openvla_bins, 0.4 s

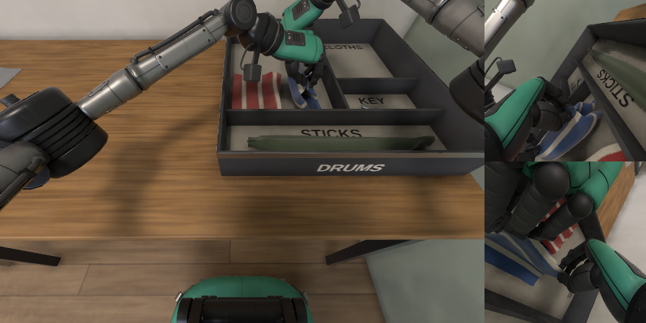R 156 -315 549, 31 10 95, -94 15 29, 1, tips 16 40 123, 22 56 125, 4 56 125, -13 51 121, -27 53 109. L 156 -193 469, 36 27 89, -93 11 34, 0, tips 14 -41 123, 22 -54 125, 3 -53 125, -13 -49 122, -27 -51 109. Base. Head 0 43. Camera 389, 0 -55 -83

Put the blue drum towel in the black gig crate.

111 138 140 128 139 126 0 128 128 128 128 128 128 128 128 128 128 128 128 128 128 128 112 137 140 127 138 124 0 128 128 128 128 128 128 128 128 128 128 128 128 128 128 128 128 128 128 128 128
